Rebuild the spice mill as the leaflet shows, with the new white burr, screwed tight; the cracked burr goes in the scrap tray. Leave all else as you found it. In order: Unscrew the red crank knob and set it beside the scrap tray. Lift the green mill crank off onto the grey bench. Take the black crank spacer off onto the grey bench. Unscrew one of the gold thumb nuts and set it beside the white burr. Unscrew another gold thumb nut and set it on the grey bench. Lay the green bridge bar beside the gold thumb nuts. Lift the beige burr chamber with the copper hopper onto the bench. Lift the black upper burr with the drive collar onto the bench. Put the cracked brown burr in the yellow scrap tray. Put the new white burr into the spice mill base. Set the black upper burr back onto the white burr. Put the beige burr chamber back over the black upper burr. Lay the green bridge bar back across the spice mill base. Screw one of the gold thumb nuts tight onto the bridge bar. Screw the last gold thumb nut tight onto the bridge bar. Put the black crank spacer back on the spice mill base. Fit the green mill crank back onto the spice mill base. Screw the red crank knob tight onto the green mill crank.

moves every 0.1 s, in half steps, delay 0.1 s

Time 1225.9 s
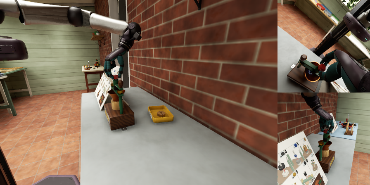C518 R469528407501600499406501465021t515528624i524564626m507564625r490543556l478542551e414451450

R499496497504644501500
R499498497502644501500
R498498499502644501500
R496498499502642501500
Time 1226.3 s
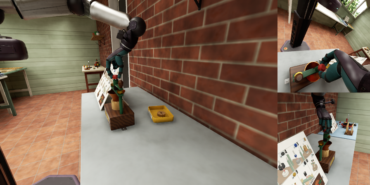C518 R469528407500600500411501545021t514528624i524564626m507563625r490543556l478542551e424441435

R496498499502642501500
R496498499502642501500
R496498499500644500500
R496498499501644498500
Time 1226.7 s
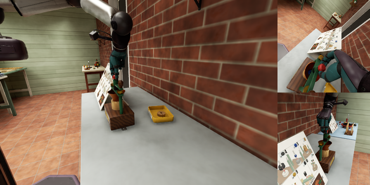C518 R469528407500600500472500596021t514528624i524564626m507563625r490543556l478542551e423433431

R496498499501642498500
R496498499501642498500e435452553
R496498501500642500500
R496498501498644499500t504521493m499492497
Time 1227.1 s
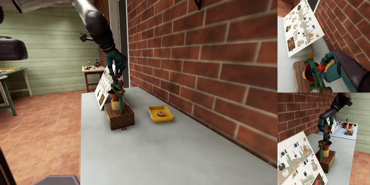C518 R469528407500600501551500586021t514527624i524563626m507563625r490543556l478542551e415424436

R496498501498644499500e403464570
R496498499498642499500
R496500499498640499500
R496500499498634499500
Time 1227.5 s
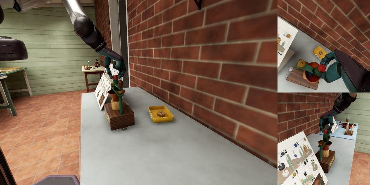C518 R469528407500600500598500520021t514527624i524563625m506563625r490543556l478542551e401417447

R498500499498630499500
R500498500498628499500
R500498500498632499500
R500498500497636501500
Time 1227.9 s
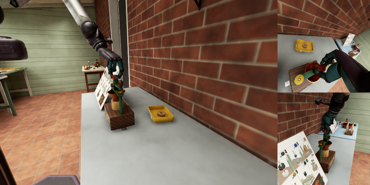C518 R469528407500600501585500447021t514527624i524563625m506562625r490543556l478542551e396405440

R497498501499640502500
R497498501501642503500e560544483
R497498501501642503500
R497498501501642503500t506522494
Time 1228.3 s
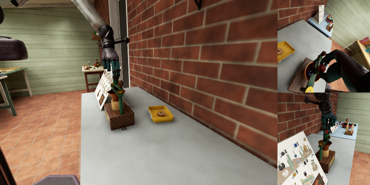C518 R469528407501600500521500402021t514527624i524563625m506562625r490543556l478542551e404407435

R499498502501642503500
R500498500501642503500e574566456
R501498498501640503500
R501498498501640503500
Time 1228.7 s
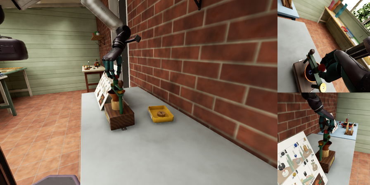C518 R469528407501600500442500418021t516528624i524564626m506563625r490543556l478542551e415418431

R499498497502638501500
R499500496502618501500e536532459
R497500495502592501500e517540505
R497500495501570503500e503560549
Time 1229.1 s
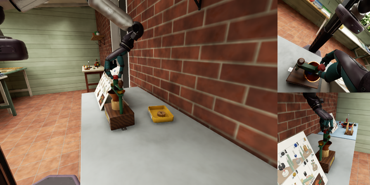C518 R469528407501600499401501483021t516528624i524564626m506562625r490543556l478542551e424424421

R497500497501560503500t503521493e494588580
R497500495500556500500t502517495i498490497m500494498e488614591
R497500497501542498500t501507498i499497499m500498499e486612579
R499498497501528498500t501499500i500501500m500501500e487592555
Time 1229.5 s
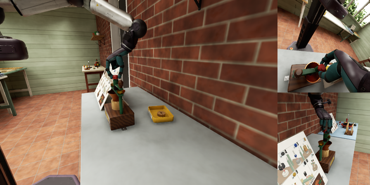C518 R469528407499600500402499522021t514527624i524563626m506562625r490543556l478542551e424436431

Rt502497500i500504500m500503500
Rt502496500i500505500m500505500
Rt502490500i500513500m500513500r500498503l500499501
Rt500492500i500510500r500498506l501498505
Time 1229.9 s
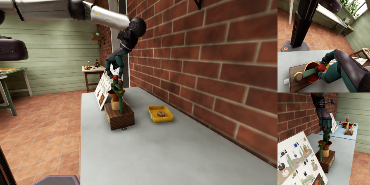C518 R469528407500600500406500534027t515524624i524567626m506565625r490543556l478542551e423447438

Rt500496500m500507500r500499505l500498504
Ri500501500r500499503l501499506
Rt500501500r500500502
Rr500500502l501500504
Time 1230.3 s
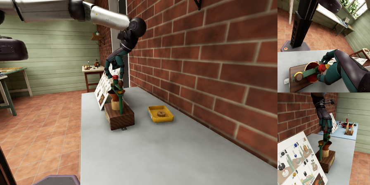C518 R469528407500600500406500534044t515517624i524576626m506576625r490541561l478539555e422448438

R499500497r500500502l500500502
Rr500500502
Rr500500502l500500501
Rr500500502
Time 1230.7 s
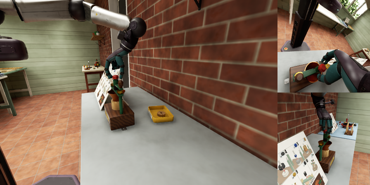C518 R469528406500600500406500534044t515518624i524576626m506576625r490541564l479539559e423448438

hold
hold
R498498499501456498500
R498498499501410498500e469520545
R497498501500374500500
